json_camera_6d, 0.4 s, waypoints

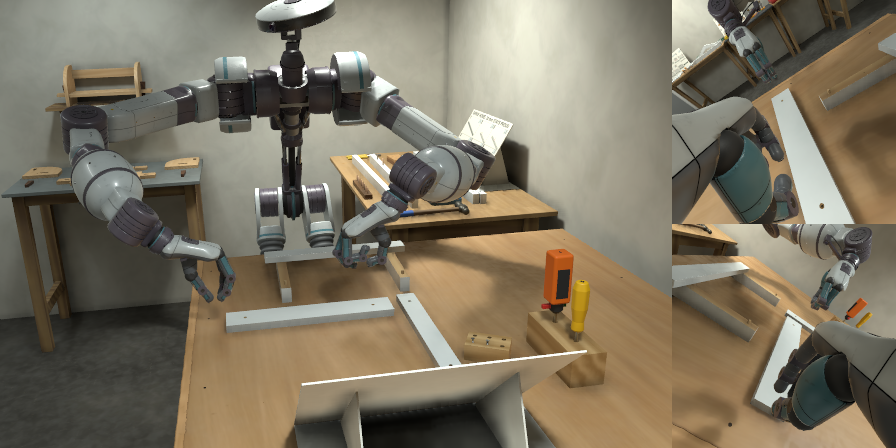R -285 161 1509, 23 92 33, 96 -27 8, 8, tips 22 44 154, 30 73 155, 6 72 154. L 62 105 1529, 2 95 31, 98 -9 19, 10, tips 24 -37 133, 26 -79 135, 9 -55 92. Base. Camera 1496, -3 -95 -31
{"right": {"position": [-0.285, 0.161, 1.509], "rotation": [-0.161, -0.302, 0.940, 0.961, -0.265, 0.080], "gripper": 0.008, "thumb": [0.022, 0.044, 0.154], "index": [0.030, 0.073, 0.155], "middle": [0.006, 0.072, 0.154]}, "left": {"position": [0.062, 0.105, 1.529], "rotation": [-0.209, -0.300, 0.931, 0.978, -0.088, 0.191], "gripper": 0.010, "thumb": [0.024, -0.037, 0.133], "index": [0.026, -0.079, 0.135], "middle": [0.009, -0.055, 0.092]}, "base": [0.000, 0.000, 0.000]}

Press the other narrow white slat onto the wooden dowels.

{"right": {"position": [-0.285, 0.161, 1.509], "rotation": [-0.162, -0.302, 0.939, 0.961, -0.265, 0.080], "gripper": 0.008, "thumb": [0.021, 0.044, 0.154], "index": [0.030, 0.073, 0.155], "middle": [0.006, 0.072, 0.154]}, "left": {"position": [0.188, 0.133, 1.476], "rotation": [-0.168, -0.308, 0.936, 0.985, -0.085, 0.149], "gripper": 0.010, "thumb": [0.024, -0.037, 0.133], "index": [0.026, -0.079, 0.135], "middle": [0.009, -0.055, 0.092]}, "base": [0.000, 0.000, 0.000]}
